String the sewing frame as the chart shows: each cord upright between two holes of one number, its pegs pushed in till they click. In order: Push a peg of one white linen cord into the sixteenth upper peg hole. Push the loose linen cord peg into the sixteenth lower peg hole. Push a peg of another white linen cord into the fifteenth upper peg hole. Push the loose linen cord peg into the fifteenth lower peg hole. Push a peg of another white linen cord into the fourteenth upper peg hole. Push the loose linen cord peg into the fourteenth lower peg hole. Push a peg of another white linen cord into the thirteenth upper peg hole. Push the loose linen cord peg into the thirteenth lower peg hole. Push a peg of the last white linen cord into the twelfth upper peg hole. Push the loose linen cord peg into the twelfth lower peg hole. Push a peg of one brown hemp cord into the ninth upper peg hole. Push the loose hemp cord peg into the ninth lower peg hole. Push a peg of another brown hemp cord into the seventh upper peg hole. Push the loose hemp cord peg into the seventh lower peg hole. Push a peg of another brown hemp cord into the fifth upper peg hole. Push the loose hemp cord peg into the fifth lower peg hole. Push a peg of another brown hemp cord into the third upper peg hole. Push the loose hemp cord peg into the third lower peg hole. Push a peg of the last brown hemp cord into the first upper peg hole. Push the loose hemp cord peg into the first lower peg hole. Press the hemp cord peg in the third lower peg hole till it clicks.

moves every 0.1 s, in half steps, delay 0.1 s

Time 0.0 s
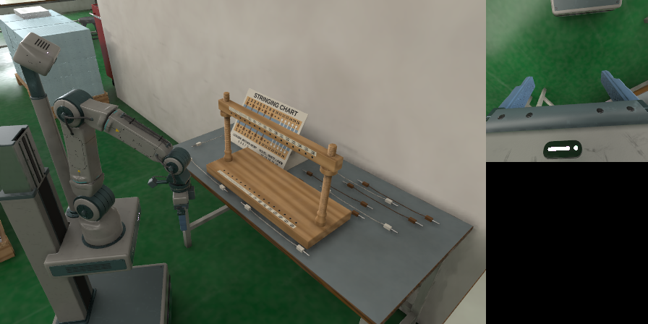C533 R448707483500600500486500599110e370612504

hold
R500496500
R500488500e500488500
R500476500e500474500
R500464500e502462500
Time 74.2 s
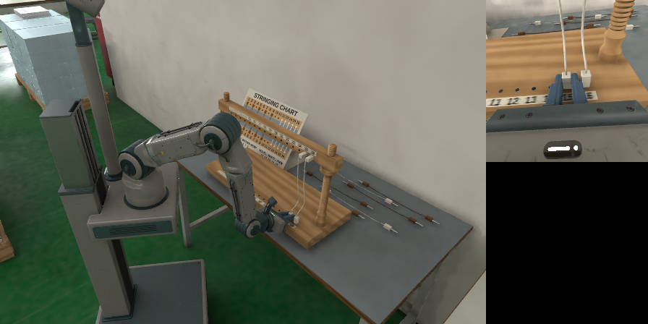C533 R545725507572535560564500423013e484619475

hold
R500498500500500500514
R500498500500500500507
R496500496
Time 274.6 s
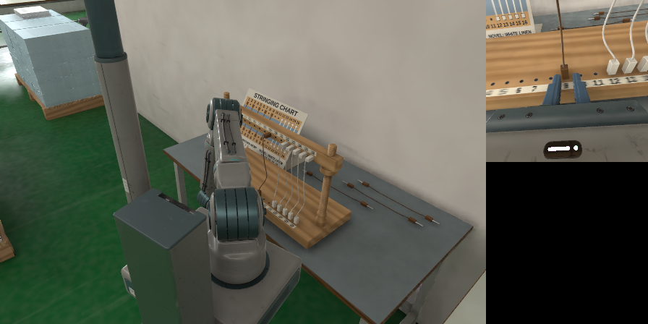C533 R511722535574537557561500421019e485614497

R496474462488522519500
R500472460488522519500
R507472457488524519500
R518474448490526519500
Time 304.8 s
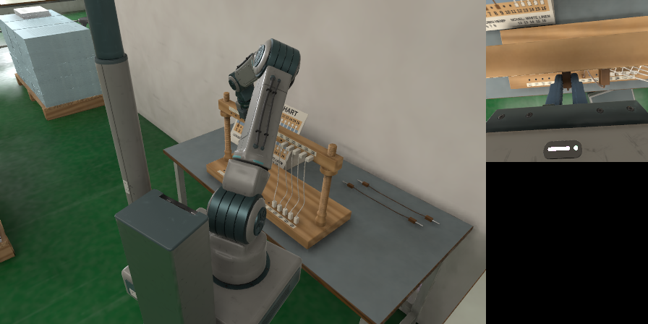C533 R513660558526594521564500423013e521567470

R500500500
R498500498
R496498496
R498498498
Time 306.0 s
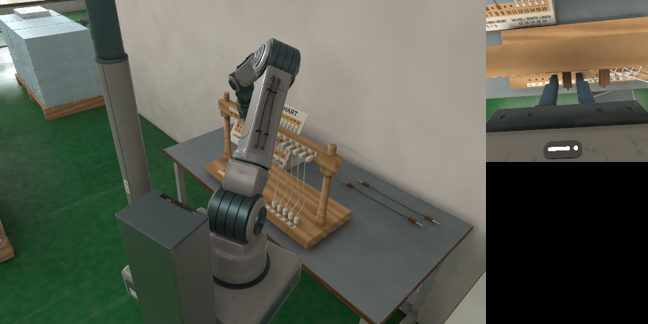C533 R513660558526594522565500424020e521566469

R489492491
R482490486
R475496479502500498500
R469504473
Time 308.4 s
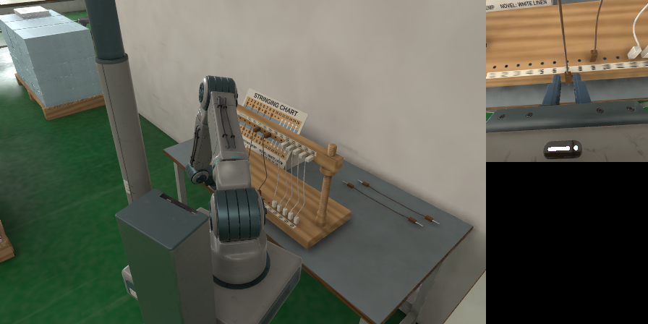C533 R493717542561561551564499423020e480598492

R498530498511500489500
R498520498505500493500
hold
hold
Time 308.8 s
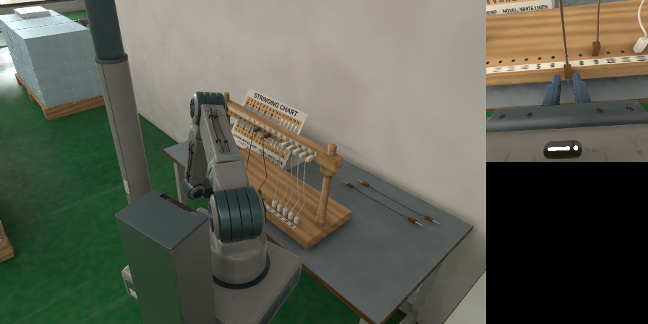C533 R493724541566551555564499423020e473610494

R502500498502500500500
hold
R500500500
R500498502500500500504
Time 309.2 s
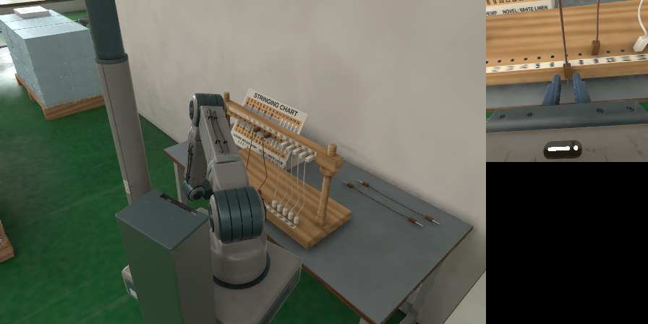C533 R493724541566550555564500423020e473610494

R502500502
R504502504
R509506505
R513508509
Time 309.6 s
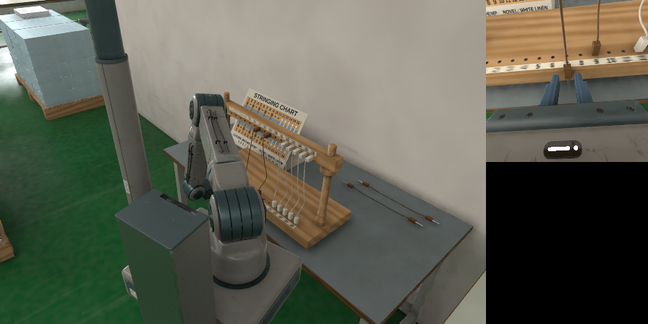C533 R493724542566550555564500423024e473610494

R515510512
R518510514
R517510512
R515510510
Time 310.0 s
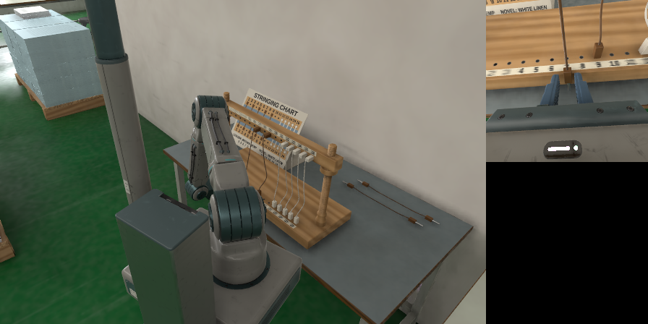C533 R497727544566550555564500423024e475613495

R511506509
R509504505
hold
hold
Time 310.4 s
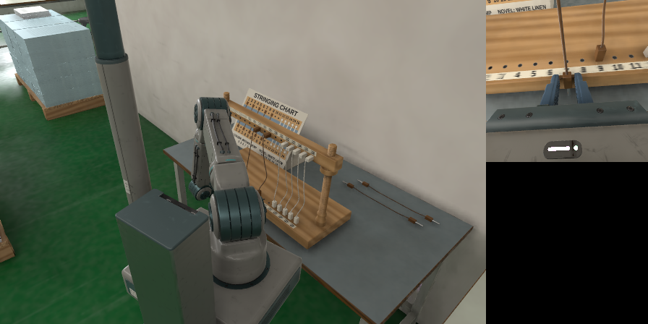C533 R499728546566550555564500423024e476614496

hold
R498500500500500500476
hold
hold
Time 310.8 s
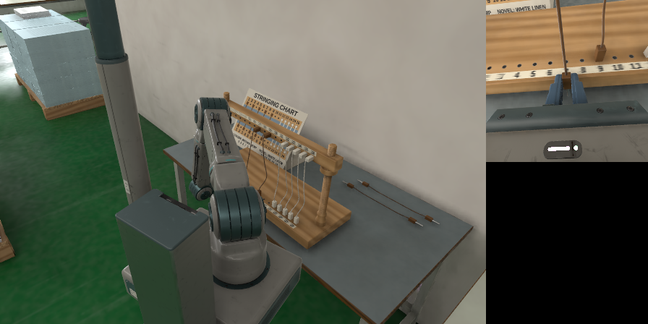C533 R499728546566550555564500423013e476614496

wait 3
R500498498502500498500
R500492498
R500484500504500496500
R502472502507500491500
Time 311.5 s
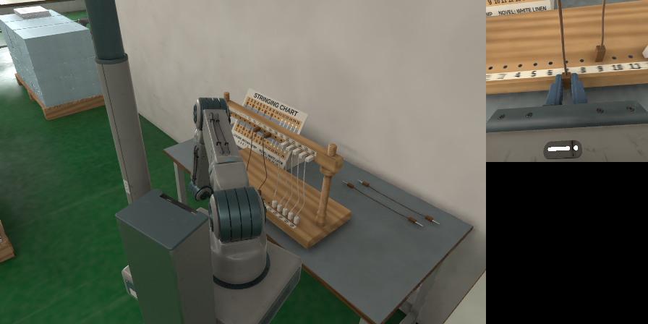C533 R498726546567548556564500423013e475613496

R502464500509500489500
R500458502509500487500
R502460504509500489500
R509466505509502491500
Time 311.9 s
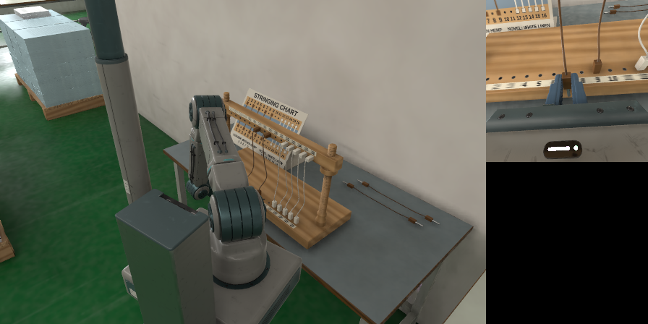C533 R499719546571539559564499423013e472610494

R513476509507502493500
R516486514504500496500
R520492518
R524494519
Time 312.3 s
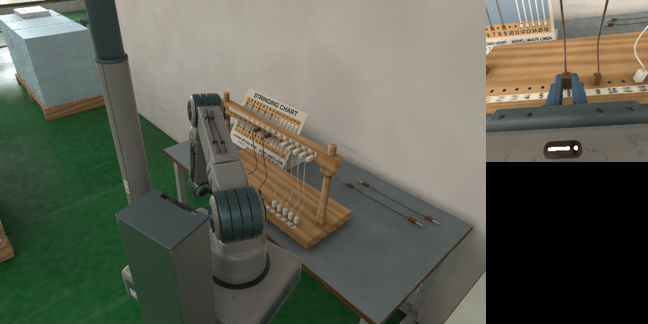C533 R501715549572535560564500423013e472610494

R522496520e521500506
R520496518
R515498512
R511500507
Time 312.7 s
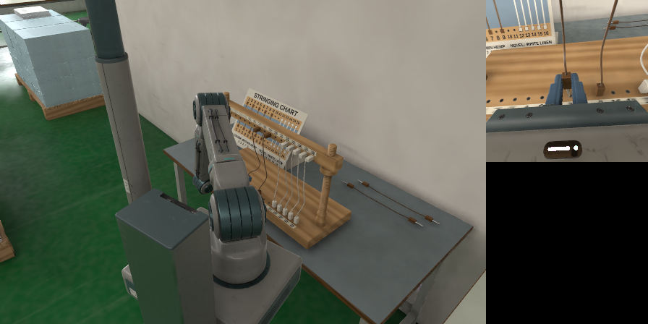C533 R506714553572535560564500423013e476609495

hold
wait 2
R500500500
R502502500502500498500
R502506500
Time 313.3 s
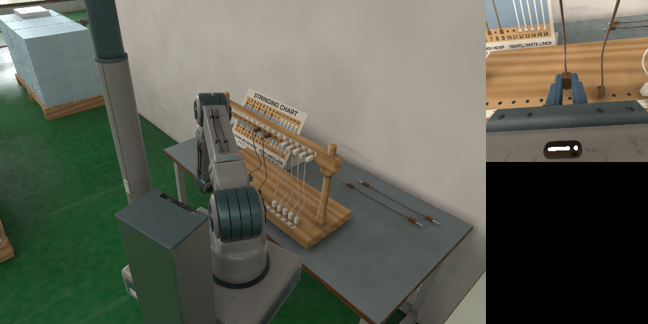C533 R507714553572535560564500423013e476610495

R502508500
R500506500
R500508500
R500508500
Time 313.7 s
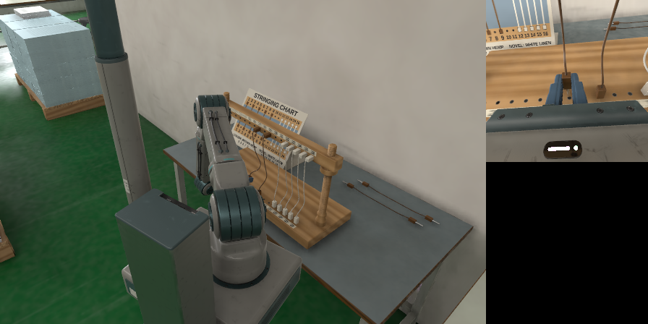C533 R507716553573534560564500423013e476612496

R500508500
R500508498
R502508498
R502506500
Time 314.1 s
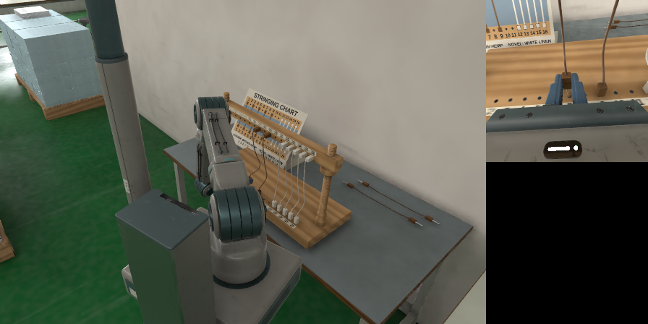C533 R507718553573534560564500423013e475613496

R500506500
R500508498
R500510498
R500512498
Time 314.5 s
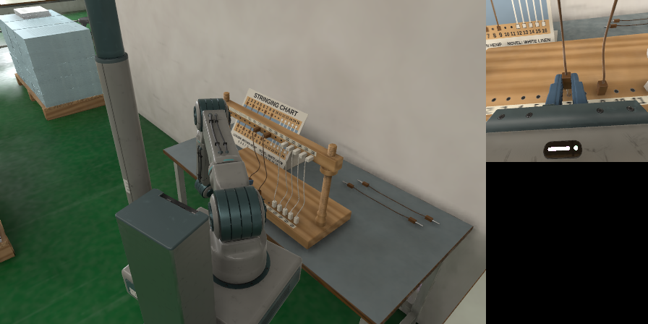C533 R507719553573533560564500423013e475615496

R500512498
R498514498
R498514498
R498512498
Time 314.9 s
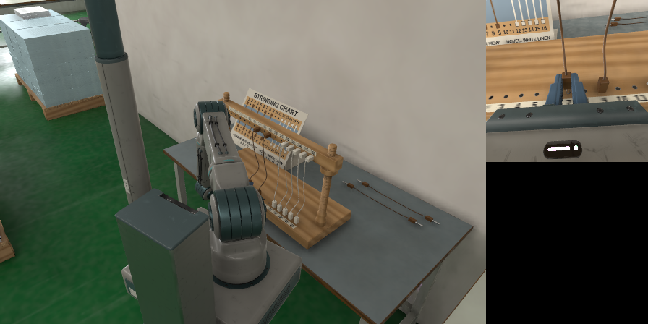C533 R507722553573533560564500423013e475618496

R500512498
R500514498
R500514498
R500516500
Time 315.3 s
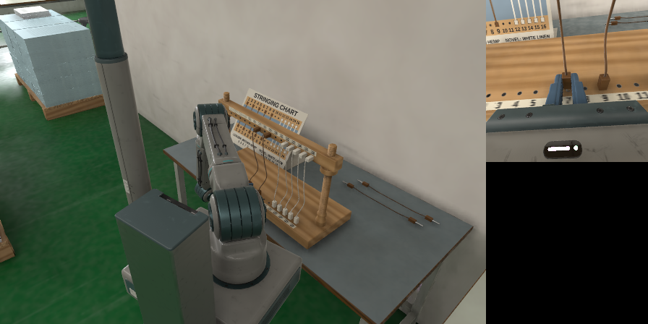C533 R507723553573532560564500423013e475619497

R500514500
R500512500
R500510500
hold
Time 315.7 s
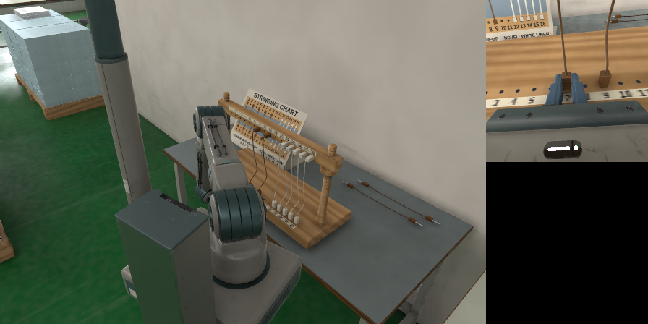C533 R507725553573533560564500423013e474621497

R500502500
R500500500
R500496500
hold
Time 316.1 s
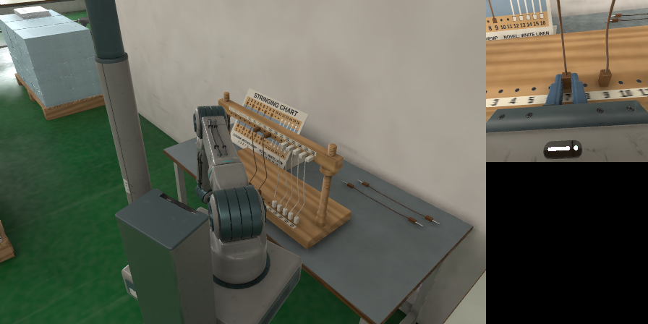C533 R507725553573533560564500423013e475621497

hold
R500498500
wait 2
R500498500500500500515
R500498500500500500506
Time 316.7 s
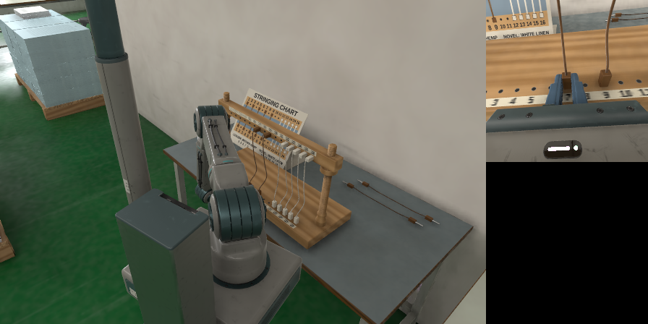C533 R507725553573534560564500423013e475620497

R498500496
R495498494
R489494489
R482492486
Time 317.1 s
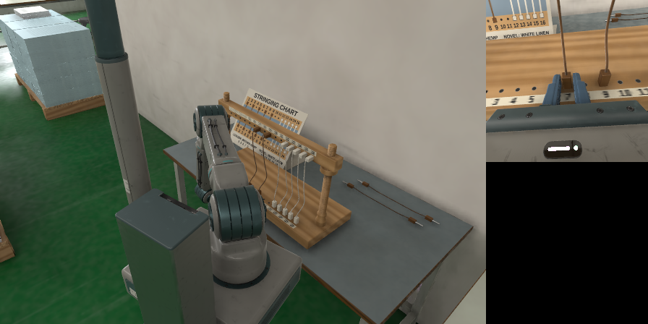C533 R506725553573534560564500423019e474620496

R478488480498502502500
R477484476496504504500
R482480466495508509500
R487474459491514513500
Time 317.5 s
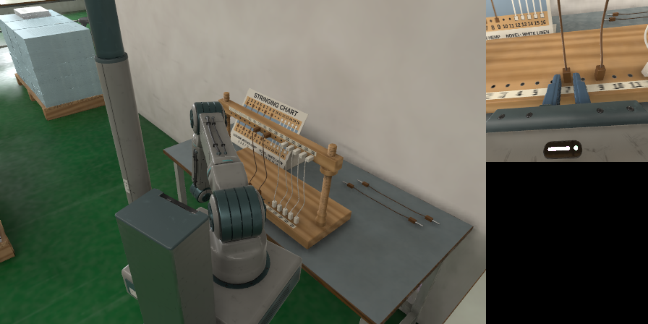C533 R502722548573536558562500422019e472614495

R492470451488518517500e527440493
R500468446488520517500
R513472438488522517500
R524476431490524519500
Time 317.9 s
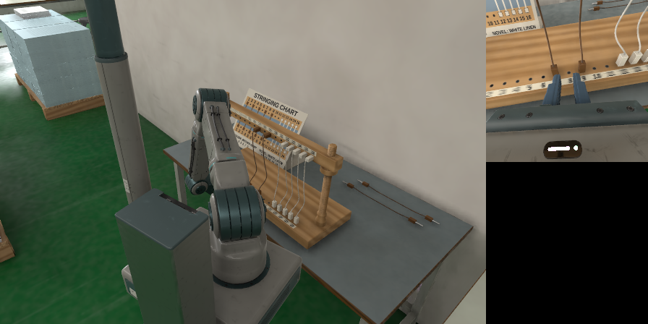C533 R501716539574547547554500416019e477604494

R542480423494526517500
R553484420494526515500
R561486419494528515500
R565486416496528515500
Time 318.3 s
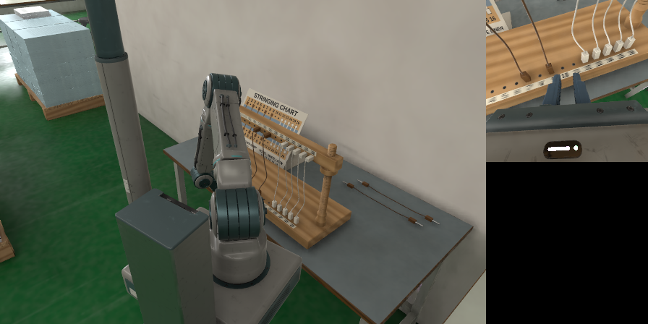C533 R508712523575559531538501408019e485593491

R565488414496528515500
R561488415496528515500e566460477
R559486419496528515500
R562486421496528515500
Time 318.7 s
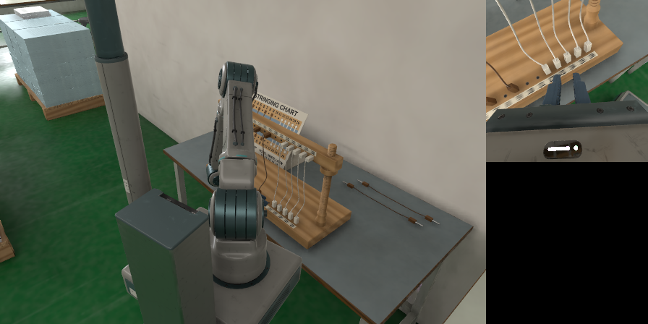C533 R522709506572567515519501402019e497584487

R560486423498528514500
R556490425500530514500
R556492427501530512500
R556494429501530512500
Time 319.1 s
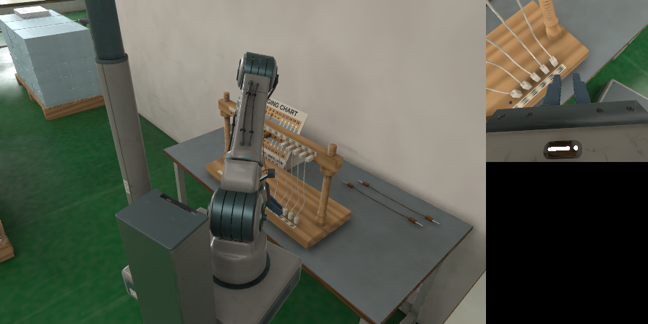C533 R534707490566575499498501400019e510576481

R555494430501530512500
R553494430502530514500
R555494431501528512500
R561494431501528510500
